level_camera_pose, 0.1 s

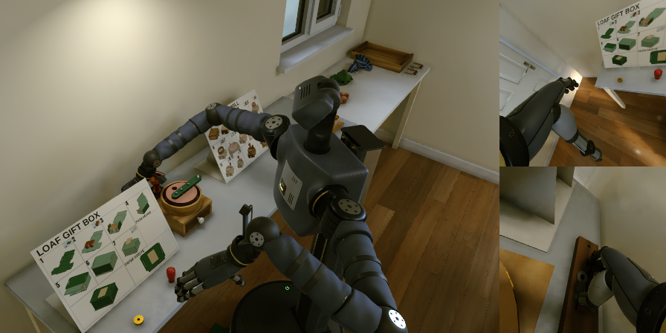R -385 1138 1159, 0 100 1, -76 1 -65, 12, tips 17 26 106, 18 64 107, 6 43 74, -10 40 66, -21 39 59. L -37 816 574, 0 100 0, 99 0 16, 96, tips 15 28 114, 21 -121 114, 4 -122 115, -13 -122 112, -29 -118 91. Base. Camera 1954, 4 61 79, 100 -7 0
R404785540500600501424501435012t500500500i500500500m500500500r500500500l500500500 L491704393500600500599500516096t500500500i500500500m500500500r500500500l500500500 B500500500

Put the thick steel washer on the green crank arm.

R404785540500600501424501435007t501503500i501495500m500500501 L491704394l500500501
